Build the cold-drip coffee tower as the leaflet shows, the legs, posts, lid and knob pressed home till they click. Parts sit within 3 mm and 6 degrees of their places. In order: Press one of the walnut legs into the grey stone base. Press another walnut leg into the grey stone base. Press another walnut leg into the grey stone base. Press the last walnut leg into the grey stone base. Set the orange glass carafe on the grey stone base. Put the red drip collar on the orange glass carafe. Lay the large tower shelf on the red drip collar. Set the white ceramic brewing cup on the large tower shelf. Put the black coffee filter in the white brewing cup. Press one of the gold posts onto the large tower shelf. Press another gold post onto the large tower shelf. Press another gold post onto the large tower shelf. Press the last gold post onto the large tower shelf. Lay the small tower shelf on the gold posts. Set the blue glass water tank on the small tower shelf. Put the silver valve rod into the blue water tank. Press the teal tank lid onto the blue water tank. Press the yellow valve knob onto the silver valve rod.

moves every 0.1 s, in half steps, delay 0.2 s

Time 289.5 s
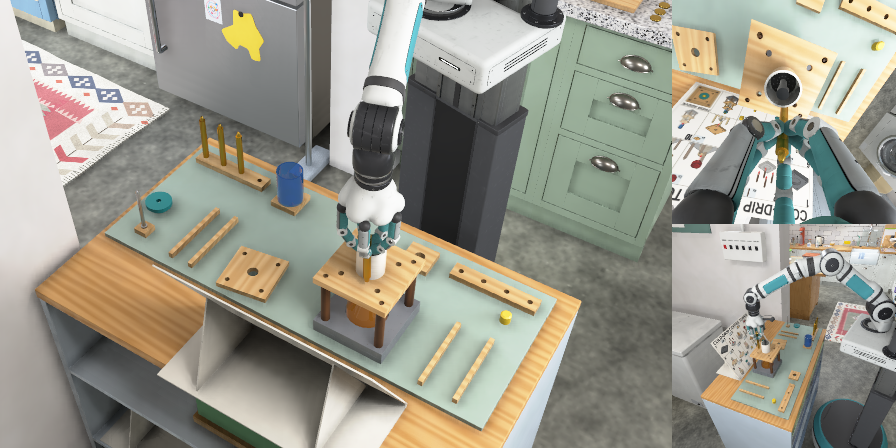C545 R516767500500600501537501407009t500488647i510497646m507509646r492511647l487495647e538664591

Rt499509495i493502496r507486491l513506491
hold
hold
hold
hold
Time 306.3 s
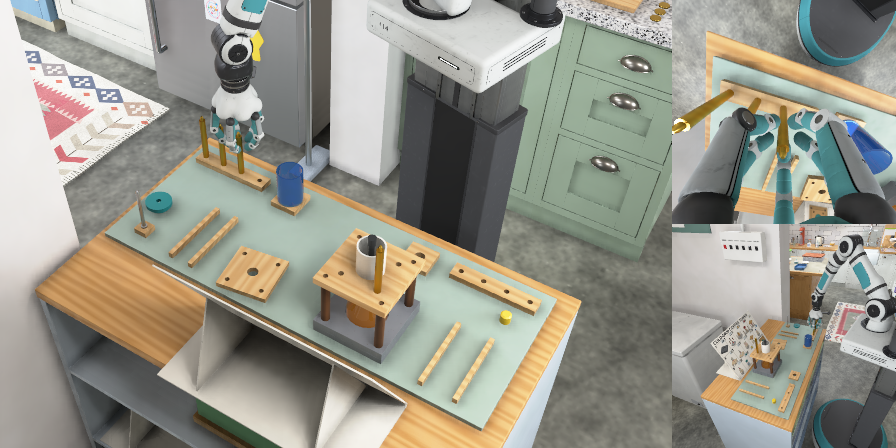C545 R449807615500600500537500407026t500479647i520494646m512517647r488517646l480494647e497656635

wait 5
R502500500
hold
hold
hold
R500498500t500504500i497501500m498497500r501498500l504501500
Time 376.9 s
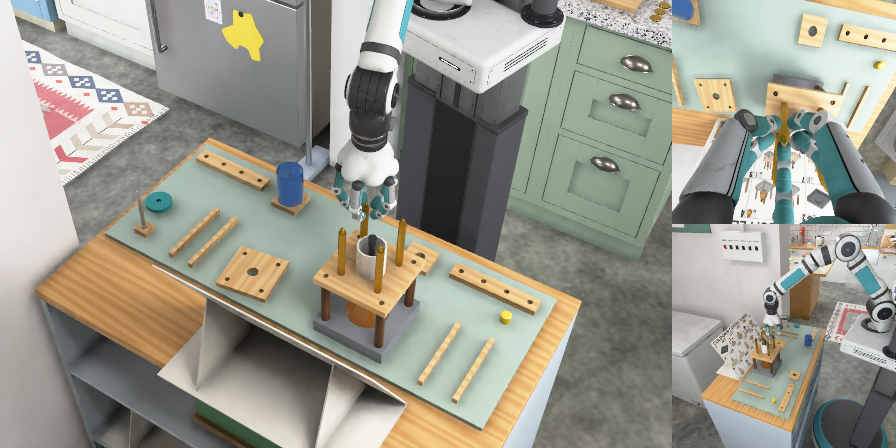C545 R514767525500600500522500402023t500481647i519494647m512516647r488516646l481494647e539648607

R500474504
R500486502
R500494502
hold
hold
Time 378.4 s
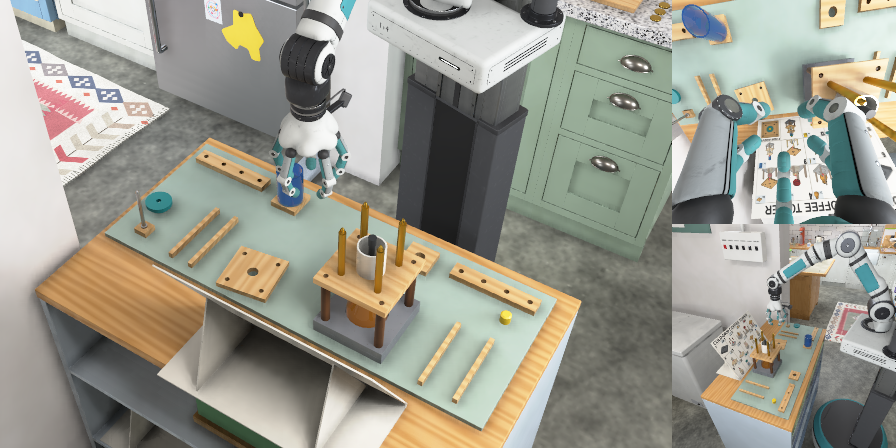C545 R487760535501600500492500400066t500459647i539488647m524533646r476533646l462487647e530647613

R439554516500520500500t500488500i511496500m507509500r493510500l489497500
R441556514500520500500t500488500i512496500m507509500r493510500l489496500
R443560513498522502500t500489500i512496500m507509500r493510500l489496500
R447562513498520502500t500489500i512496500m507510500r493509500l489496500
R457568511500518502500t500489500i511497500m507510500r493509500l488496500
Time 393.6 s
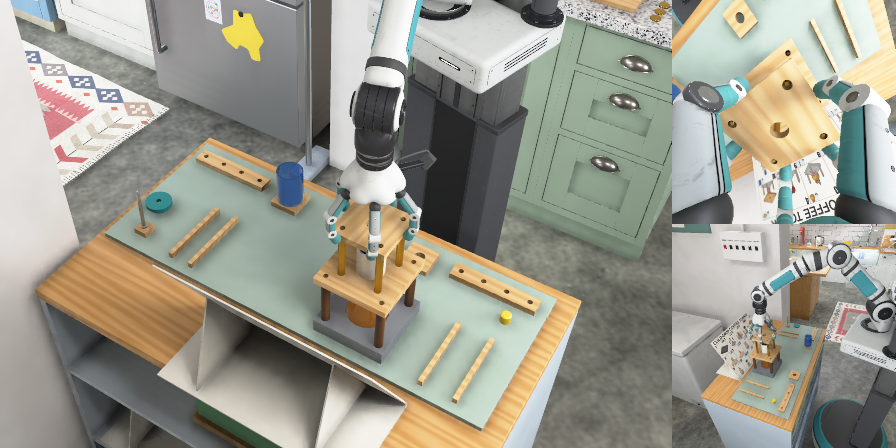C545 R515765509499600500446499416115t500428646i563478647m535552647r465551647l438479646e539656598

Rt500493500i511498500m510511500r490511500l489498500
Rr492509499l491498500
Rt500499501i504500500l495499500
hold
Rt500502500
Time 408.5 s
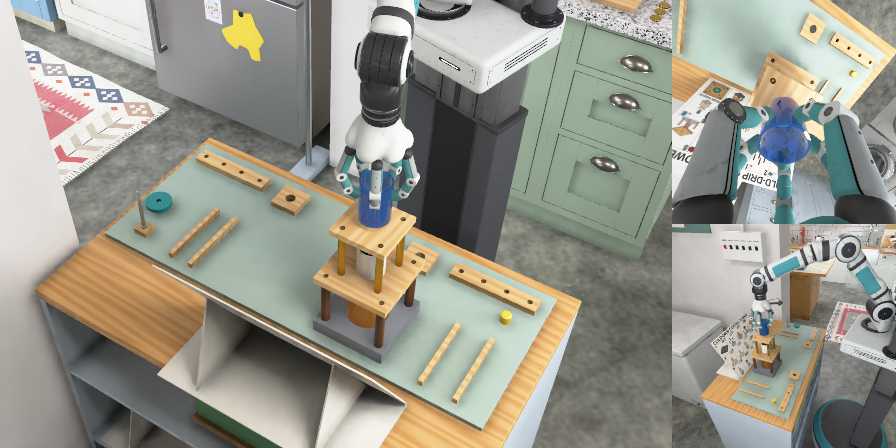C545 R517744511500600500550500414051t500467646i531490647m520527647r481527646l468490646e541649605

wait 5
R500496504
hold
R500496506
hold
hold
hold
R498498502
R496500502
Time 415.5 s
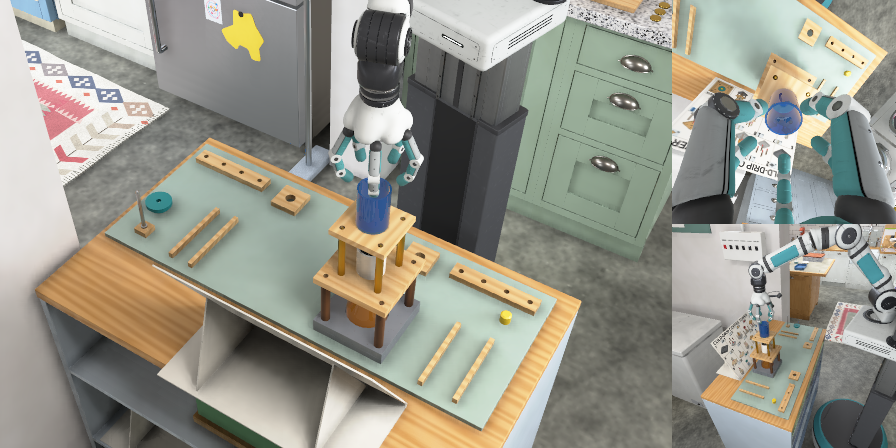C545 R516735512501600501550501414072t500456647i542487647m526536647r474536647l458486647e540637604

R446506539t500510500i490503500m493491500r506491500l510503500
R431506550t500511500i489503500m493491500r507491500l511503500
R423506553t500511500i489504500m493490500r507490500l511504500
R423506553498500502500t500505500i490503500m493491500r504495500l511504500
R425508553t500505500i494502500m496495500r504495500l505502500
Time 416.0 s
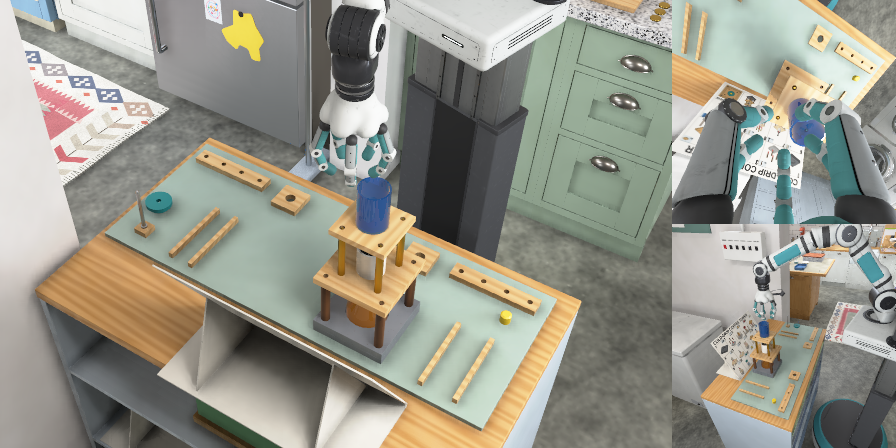C545 R505737519501600501550500414050t500468647i531490647m520527647r481527647l468489647e536635607

R425508551i498501499m499498499r502498499l503501499
R425512549t500505498i495502497m497495497r504494497l505501497
R424514545t500501500i498501500m499499500r501498500l501500500
R422520543500500502500t500502499i498501499m499498499r501498499l502500499
R422526541t500504499i495501498m497496498r503496498l505502498
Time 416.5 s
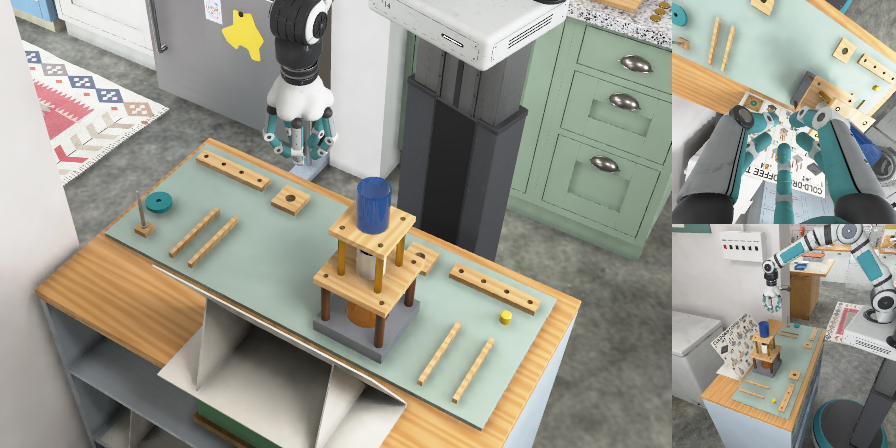C545 R484740531501600500550500414031t500477646i522493646m514519646r486519646l478493646e529634612

R422530541t500506497i492502496m495493496r505493496l508503496
R424532541t500505498
R426534538t500497502i504499503m503504503r498504503l496499503
R426534538i507498504l494498504
R428534540r496505503
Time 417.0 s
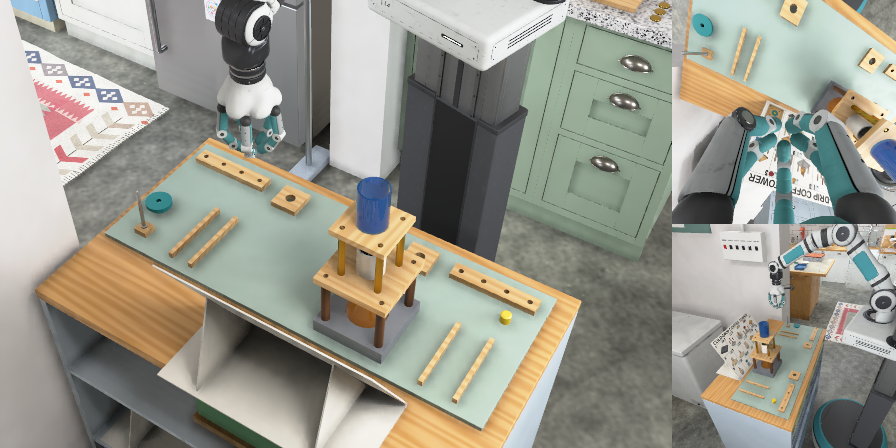C545 R462747541501600501551500414016t500482644i514495643m509512643r491512643l485495643e519638613

R428534540
R428534538
R426534536
R428534538
R428532540
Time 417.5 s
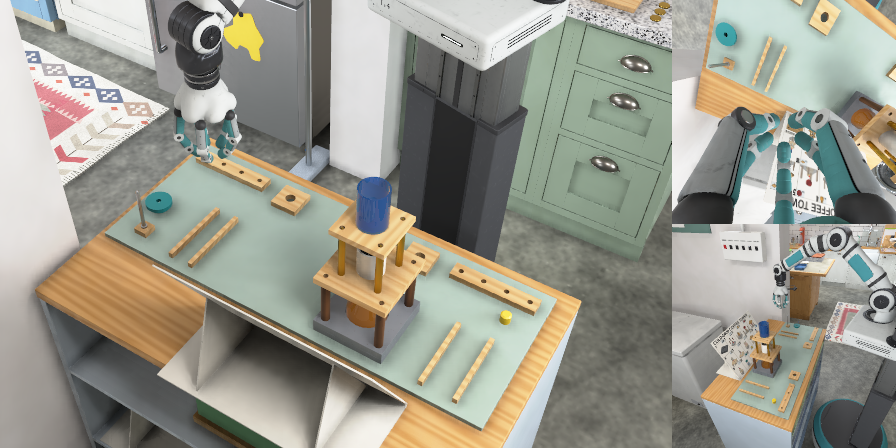C545 R442757551501600501551500414028t500478647i521493647m513518647r487518647l479493646e507646613

R426532542
R424534543
R424536543
R426538540
R434548536
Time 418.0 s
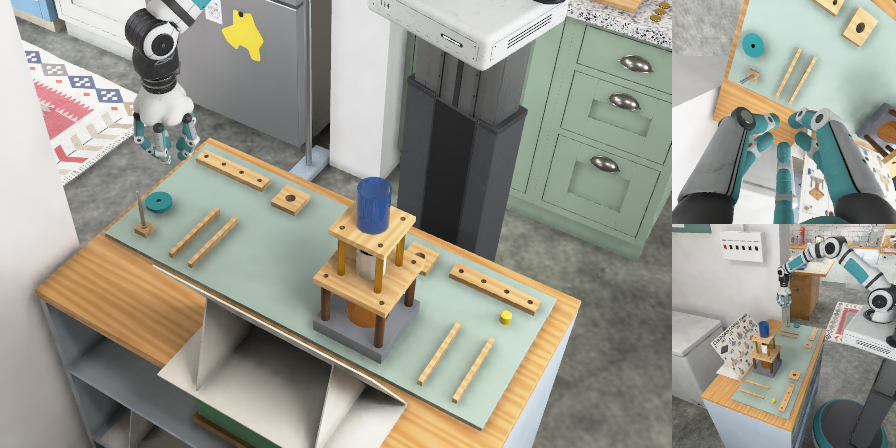C545 R422767561501600501550500414028t500478647i521493647m513518647r487518647l479493646e495657614

R444558529
R457570525
R469574522
R481564515
R491544511
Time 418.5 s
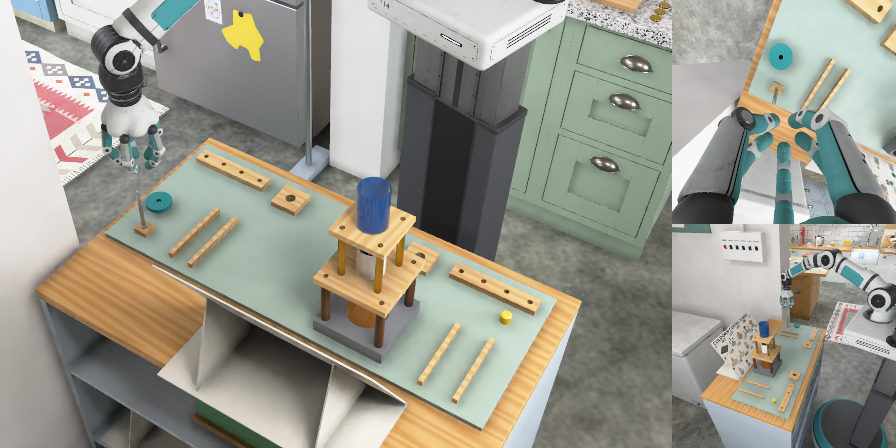C545 R404782569501600501550500414028t500478647i521493647m513518647r487518647l479493646e483675616

R496522506
R500504504
hold
hold
hold
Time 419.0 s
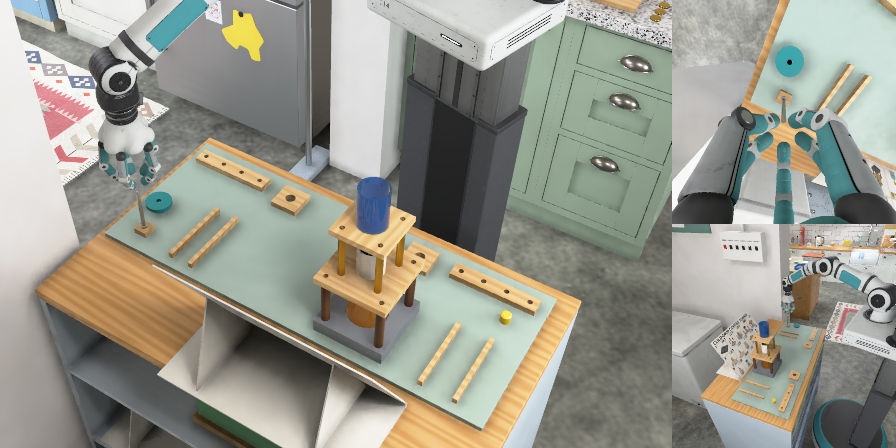C545 R401793571500600500550500414028t500478647i521493647m513518647r487518647l479493646e480683616

hold
hold
R504498500
hold
R502498500
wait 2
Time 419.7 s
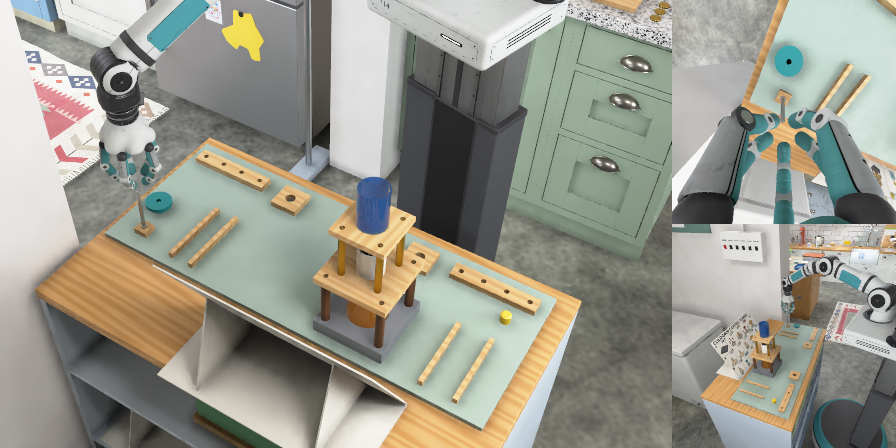C545 R401793571500600500550500414028t500478647i521493647m513518647r487518647l479493646e480683616

R502506502
R500512502
R498518502
R498522502
R500526502
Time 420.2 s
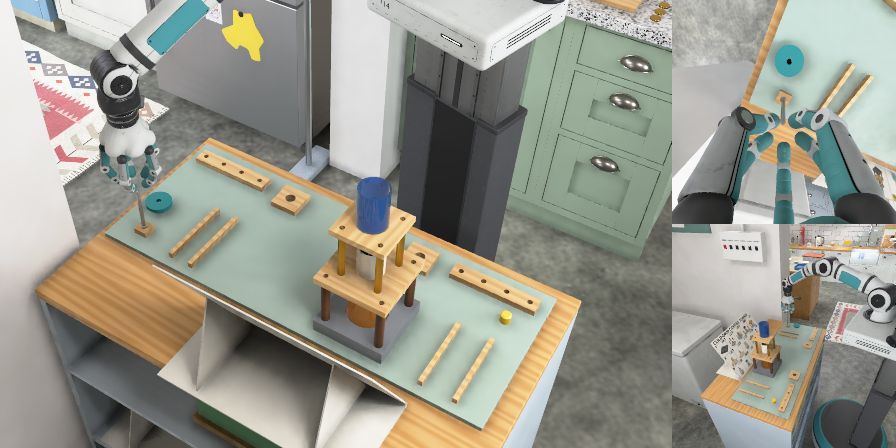C545 R401795571500600500550500414028t500478647i521493647m513518647r487518647l479493646e480685616

R502526502
R502528502
R502528502
R500520502
R502512502
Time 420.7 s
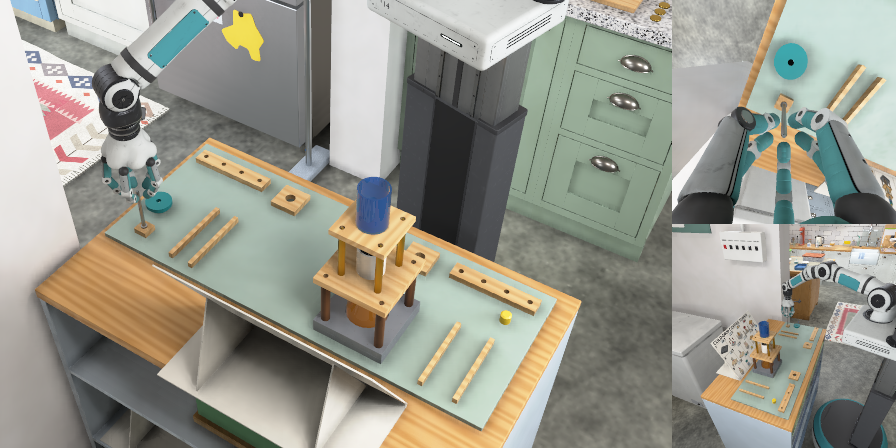C545 R401803571500600501550500414028t500478647i521493647m513518647r487518647l479493646e479690615

hold
hold
R502498502
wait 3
Rt500504500i496501500m497497500r502497500l503501500
Rt500505500i495502500m497495500r503496500l505501500
Rt500505500i495502500m496495500r503496500
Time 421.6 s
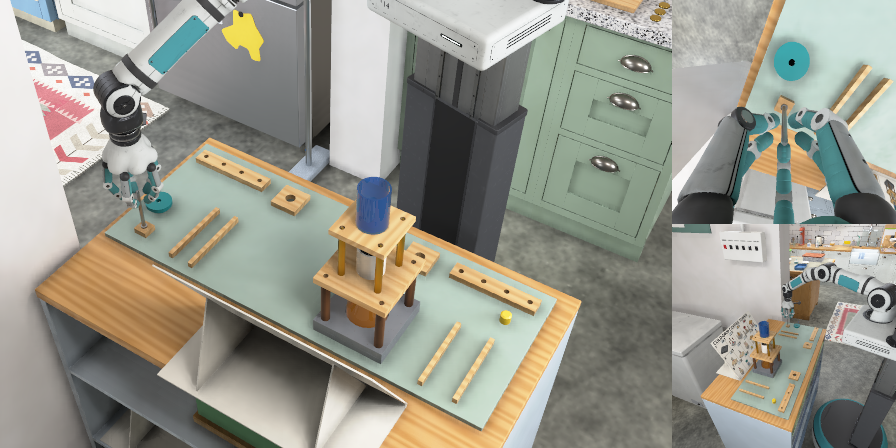C545 R401805571500600500550500414028t500478647i521493647m513518647r487518647l479493646e479693615

Rt500505500i495502500m496495500r503496500l505502500
Rt500505500i495502500m496495500r503496500l505502500
Rt500505500i494502500m496495500r503496500l505502500
Rt500506500i494502500m496494500r503495500l505502500
Rt500506500i494502500m496494500r504495500l505502500
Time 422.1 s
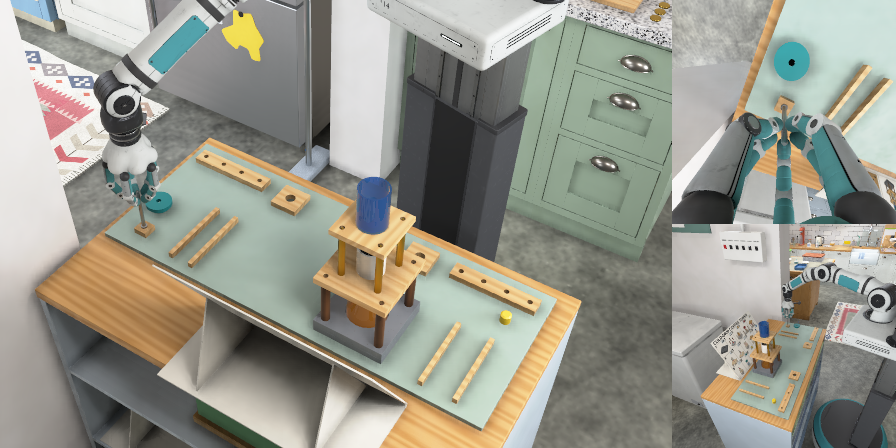C545 R401805571500600500550500414014t500485647i515495647m508512647r491513647l485495647e479693615

Rt500506500i492502501m495493501r504495500l506502500
Rt500502499i491503501m496494500
Rt500506496i492502494m495491493r504494495l506502496
Rt500509494i489503490m491487488r507490492l511503492
Rt500508495i492503492m493490490r506492493l510503493
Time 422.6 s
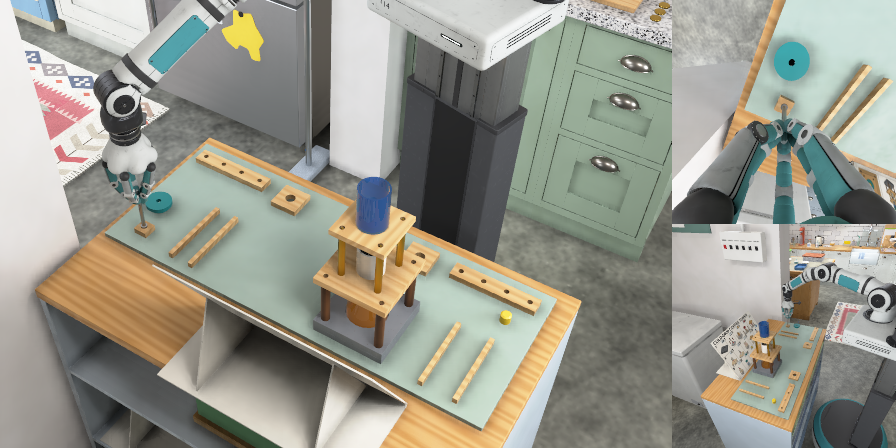C545 R401805571500600500550500414005t500490649i510497651m506509652r494509649l490497649e479693615

Rt500506497i494503495m494492493r504494496l507503495
Rm494491493r504494496
Rt500505497i494502496
hold
hold
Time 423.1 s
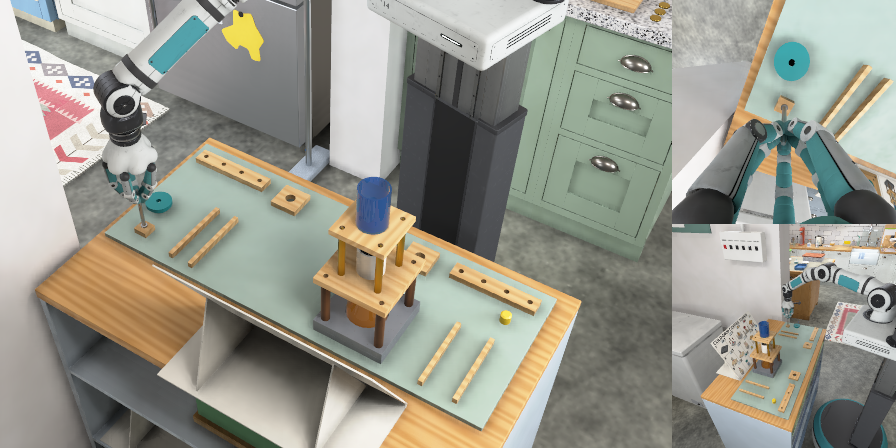C545 R401805571500600500550500414004t500490647i509497647m505508649r494508647l490497647e479693615

Ri494502497m493492494r504493495l508503496
hold
hold
hold
hold
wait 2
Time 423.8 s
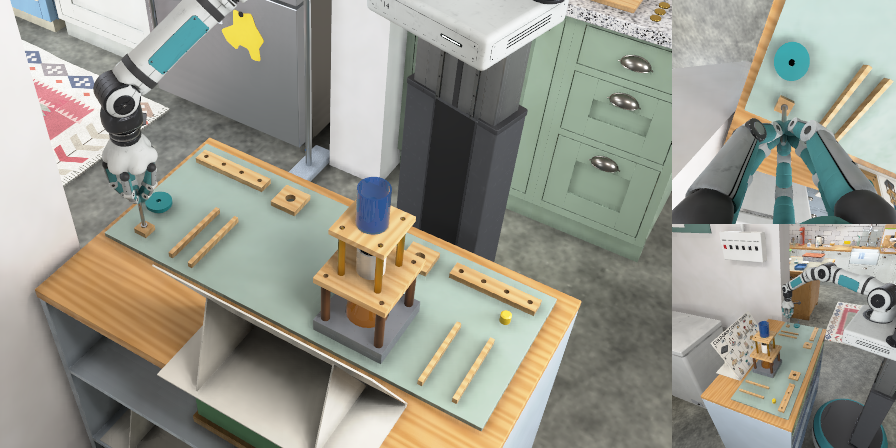C545 R401805571500600500550500414004t500490647i509497647m505508648r494508647l490497647e479693615

hold
R502494502r504492495l509503494
R502490502
R502486502
R502484502
R502484502
R502484502
R502484500t500506497r505491495l509504494
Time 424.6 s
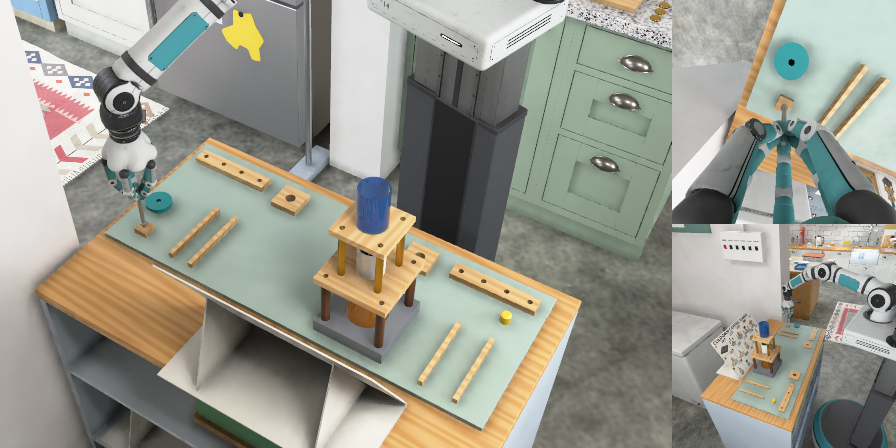C545 R401803571500600500550500414004t500490647i509497647m505508648r494508646l490497646e479691615

R500484500
R502484502r505491494l510504494
R502484502
R502488502t500507497m492491494r505490494
R502492502i493502496
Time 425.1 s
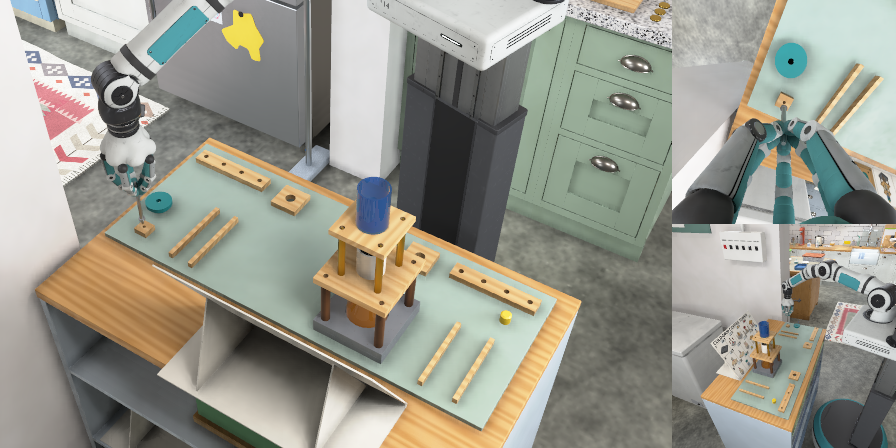C545 R401799571500600500550500414004t500490647i509497647m505508648r494508647l490497646e479689616

Rt500507496
Rm492491493r505490493l511504493
Rr506490493
hold
Rr506490493l511505493
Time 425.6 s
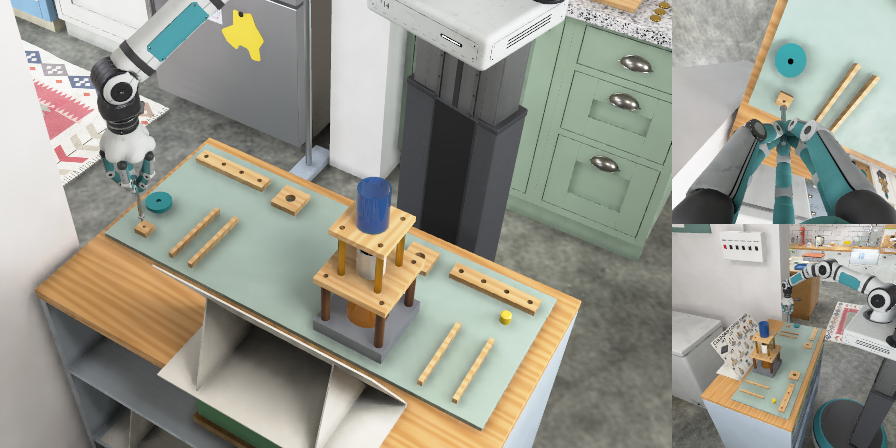C545 R401798571500600500550500414004t500490647i509497647m505508649r494508647l490497646e479687616

Rt500508496i492502496
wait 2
R506482500
R510466497
R514450495
R518444495
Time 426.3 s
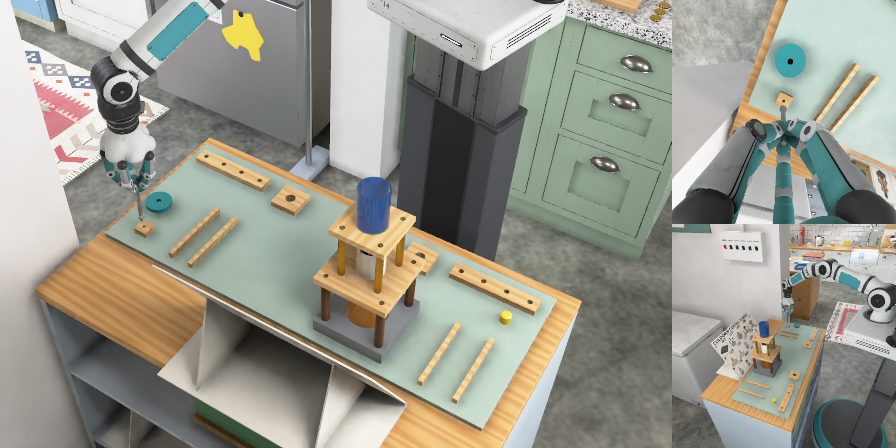C545 R401797571500600501550500414003t500490647i509497648m505508648r494507646l490497646e480686616

R520438493
R519438491
R519438489
R521440489
R529444488
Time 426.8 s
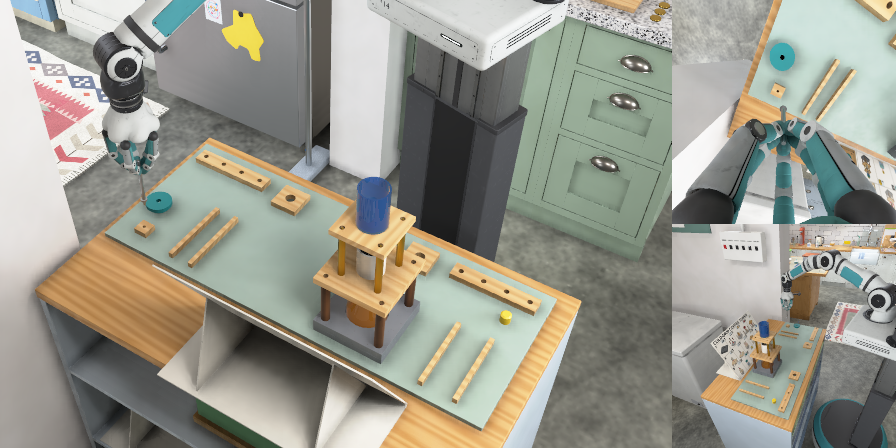C545 R405782569500600500550500414003t500490647i509497648m505508648r494507646l490497646e484674616

R537450486
R543456481
R545458479
R545460479
R547462477
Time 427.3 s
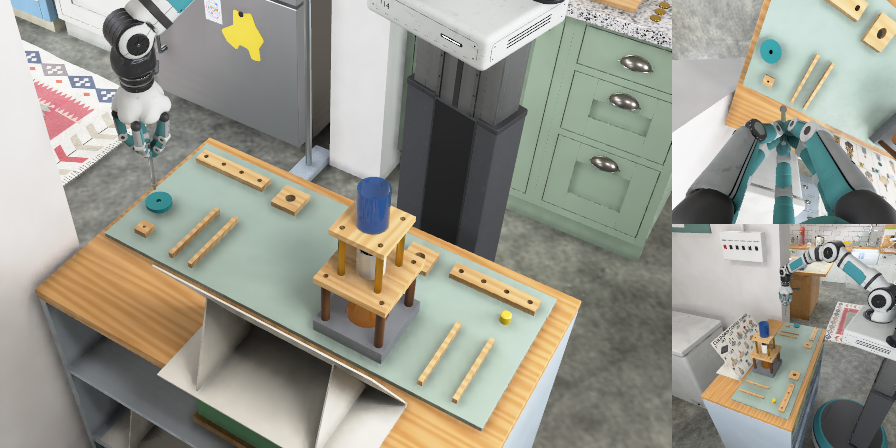C545 R414768564500600500550500414003t500490647i509497648m505508648r494507646l490497646e491662616

R547462477
R547460479502500498500
R547460481
R545462481
R545462481
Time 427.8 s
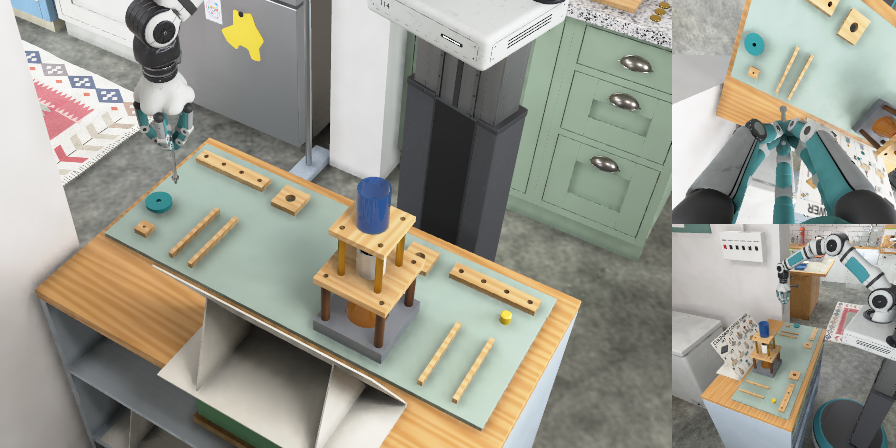C545 R426758558500600501550501414003t500490647i509497648m505508648r494507646l490497646e499652615

R547460481
R547460479
R547460477r506489493l512504493
R547462475
R547462477
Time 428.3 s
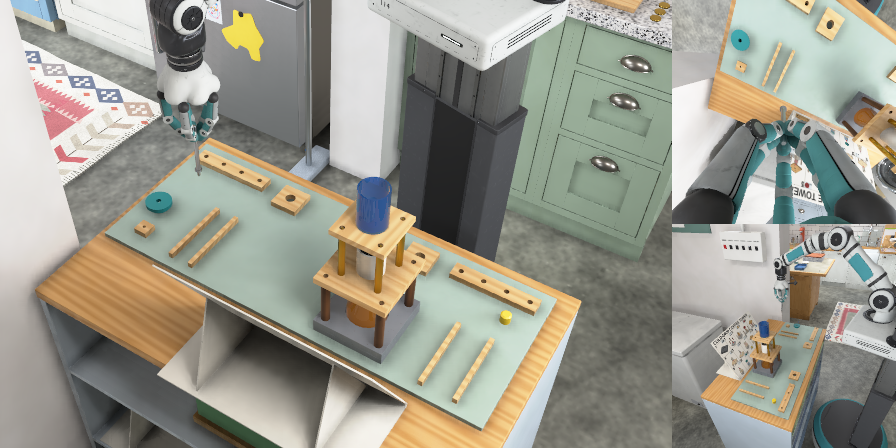C545 R439748552500600501550501414003t500490647i509497648m505508648r494507646l490497646e508644615

R545462479
R543460477
R543460477
R545460479502500498500
R545462479
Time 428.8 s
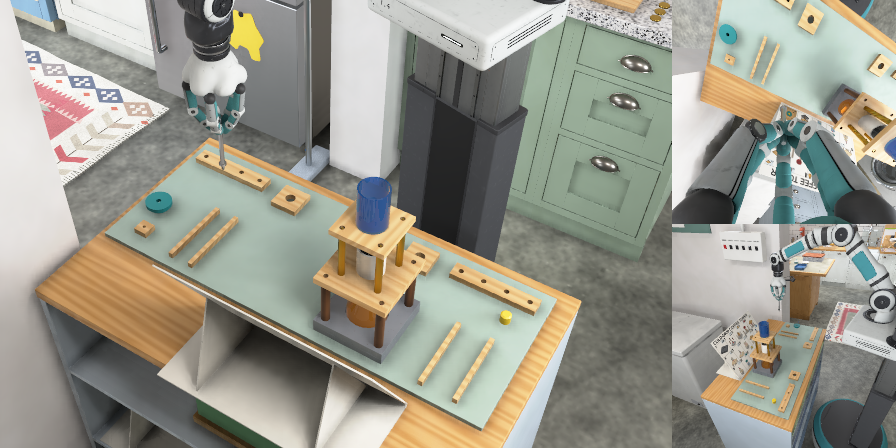C545 R451738545500600501550501414003t500490647i509497648m505508648r494507646l491497646e515639615

R545462479
R547462481
R547462483
R547462481
R545462481
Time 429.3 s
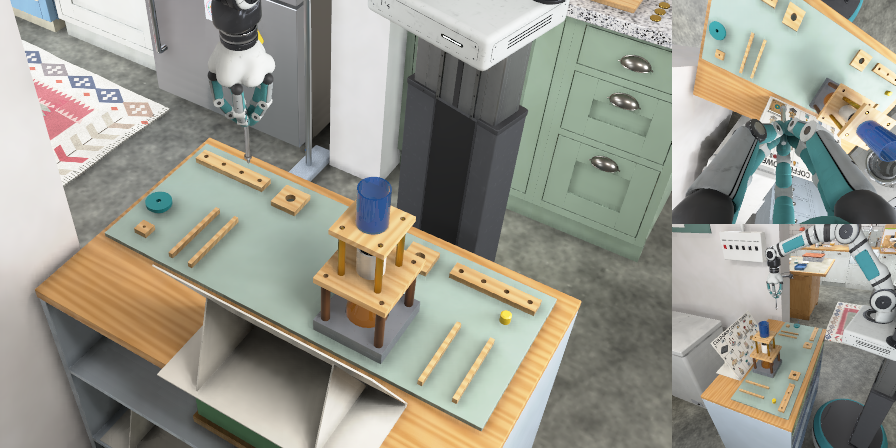C545 R464728539501600502550502414003t500490647i509497648m505508648r494507646l491497646e522635615

R545460481
R543460479
R547464477
R551470475
R557480475502500500500
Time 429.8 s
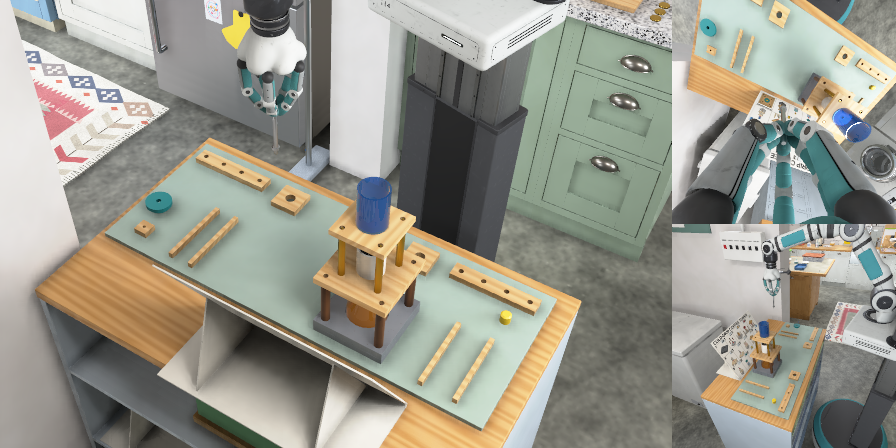C545 R476718533501600502550502414003t500490647i509497648m505508648r494507646l491497646e528632616

R559490475
R559496477
R555498479
R555498477
R555498475
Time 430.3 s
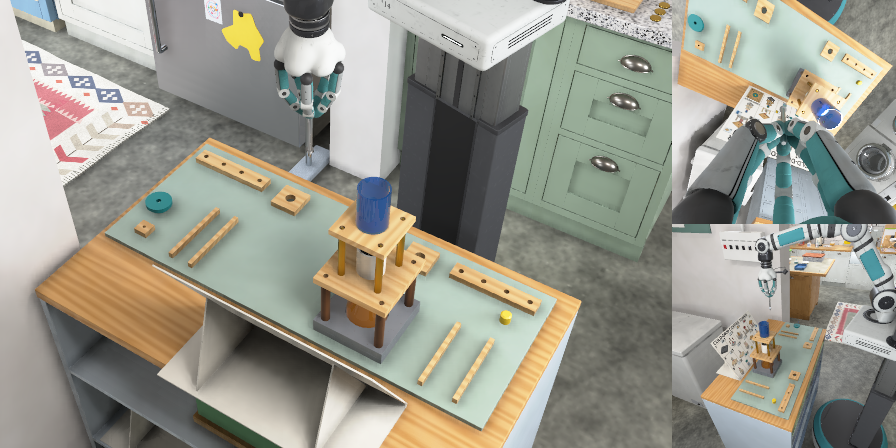C545 R492713525501600503550503414003t500490647i509497648m505508648r494507646l491497646e534631614

R555498475
R555498475
R557500475
R555504475
R543518481
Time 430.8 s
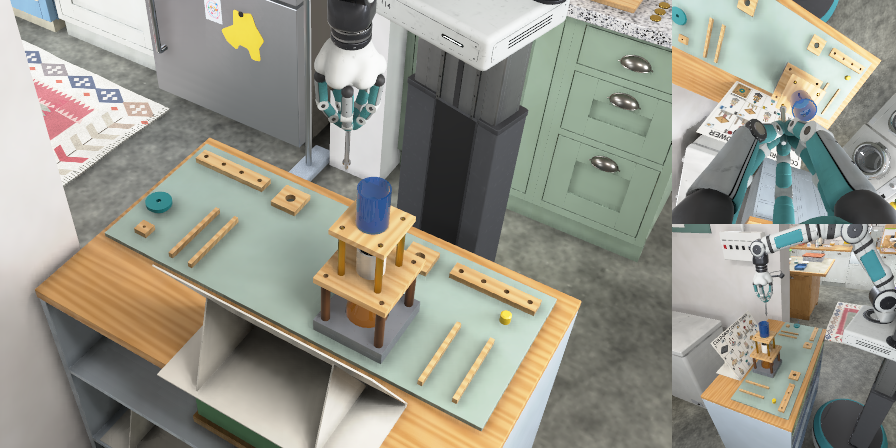C545 R507714517501600503550503414003t500490647i509497648m505508648r494507646l491497646e539632611

R527532490
R514534497
R504526502
R500518504
R500512504
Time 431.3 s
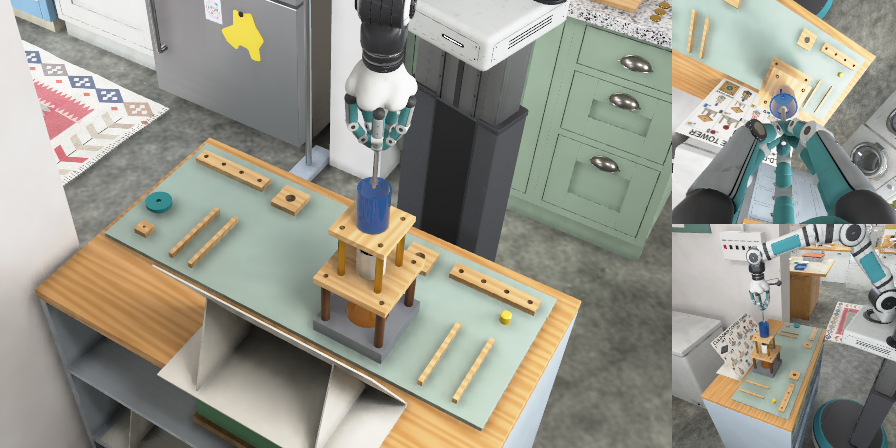C545 R517720512501600503550503414003t500490647i509497648m505508648r494507646l491497646e541634607

R500512504t500509495r507490493
R500516504
R500518504
R500516504
R502516504
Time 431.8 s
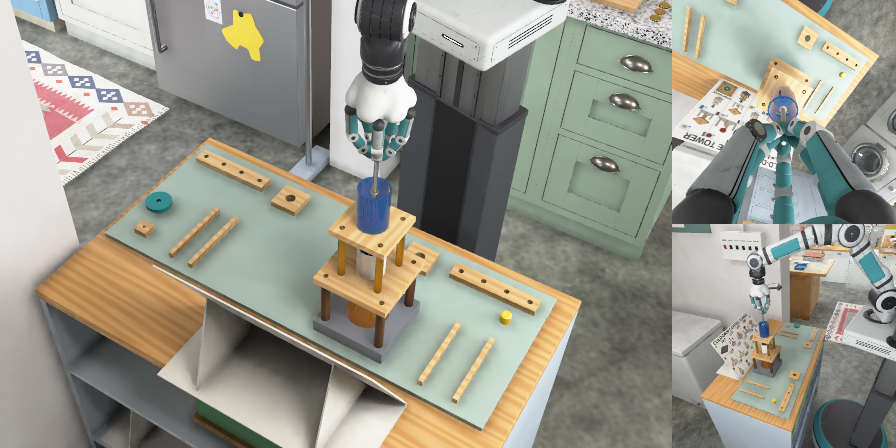C545 R517725512501600503550502414003t500490647i509497648m505508648r494508646l491497646e541635606

R502514504
R500508504
hold
hold
hold
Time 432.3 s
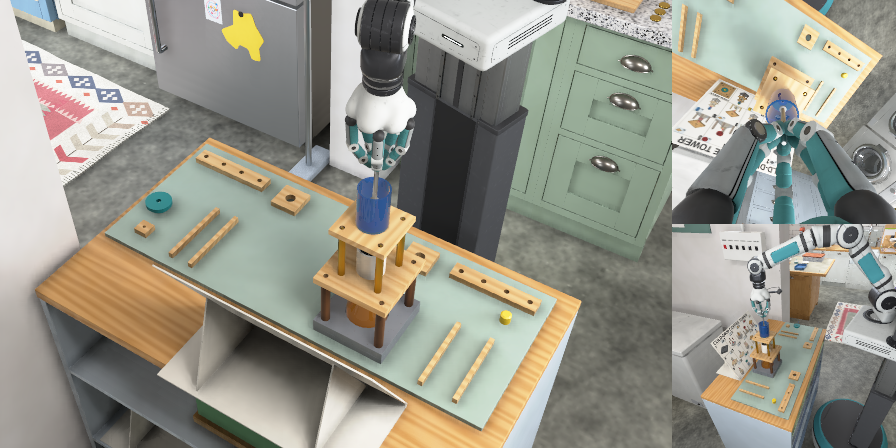C545 R517729512501600503550502414003t500490647i509497648m505508648r494508646l491497646e541636605

hold
hold
R500496506
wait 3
R498502502
R498506502
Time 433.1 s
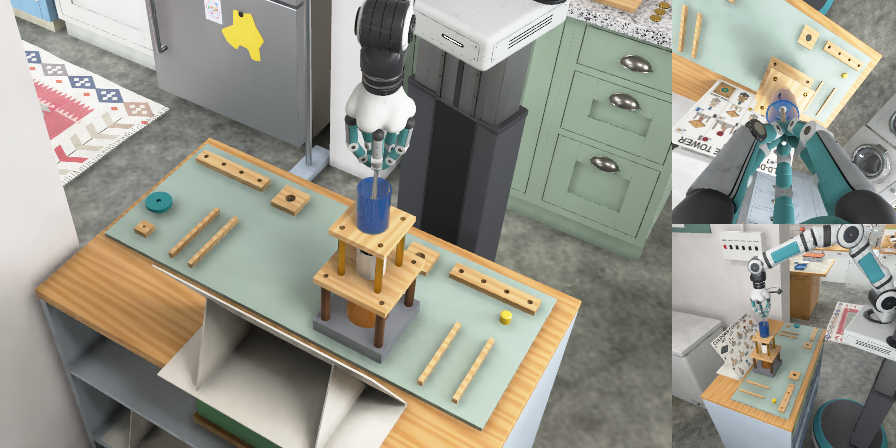C545 R517729512501600503550502414003t500490647i509497648m505508648r494508646l491497646e541636605

R498504504
hold
hold
hold
hold
hold
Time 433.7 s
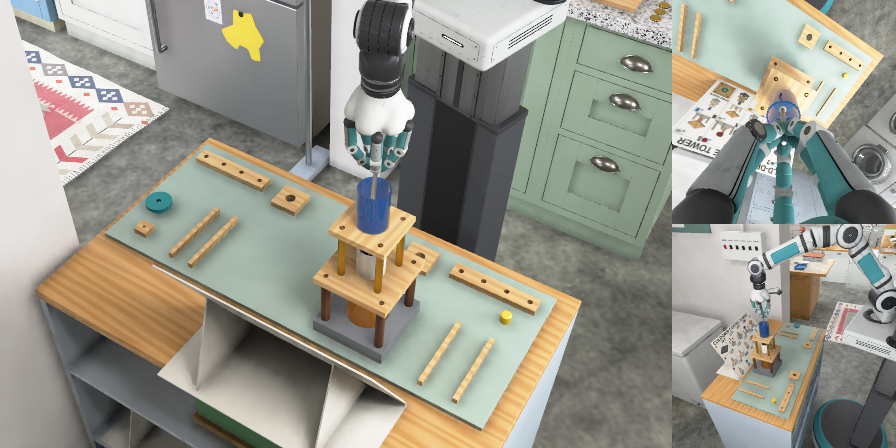C545 R517730512501600503550502414003t500490647i509497648m505508648r494508646l491497646e541636605

hold
R500500504
R500504504
R502508504
R502510504
R502510502
R500508502
R500508504
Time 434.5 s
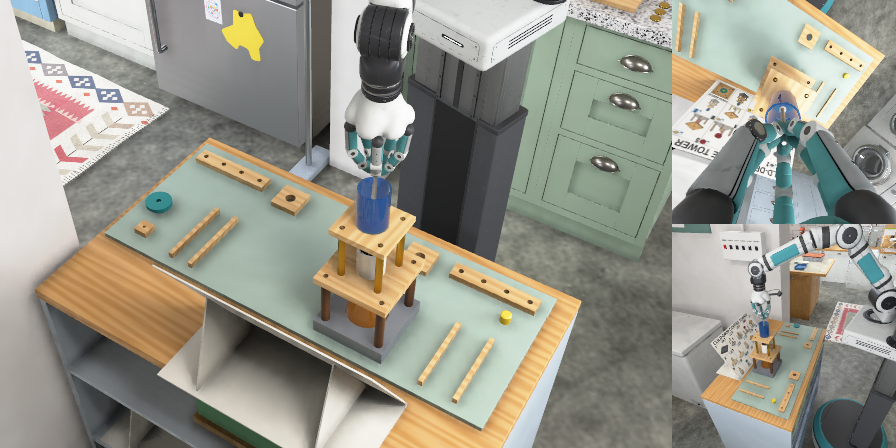C545 R517733512501600503550502414003t500490647i509497648m505508648r494508646l491497646e541636604

R500510506
R500512504
R500510502l511505493
R500506502
R500502504
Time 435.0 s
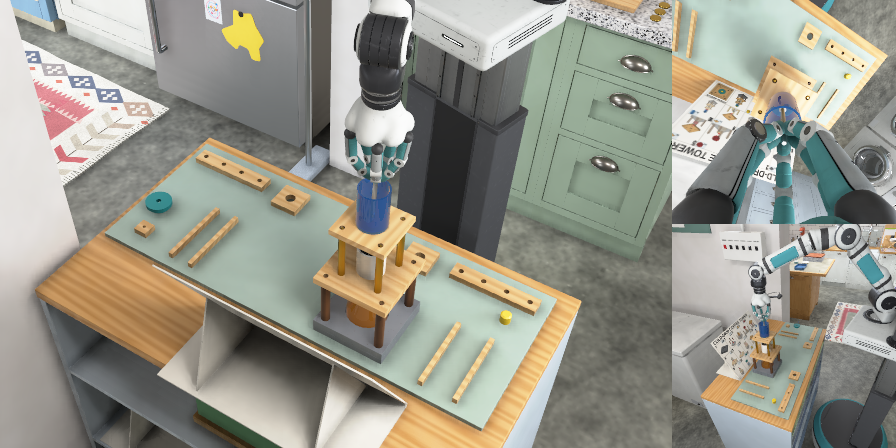C545 R517736512501600503550502414003t500490647i509497648m505508648r494508646l491497646e540637603

R500500504
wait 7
R500498504
R500500504
R500502504
R500502504
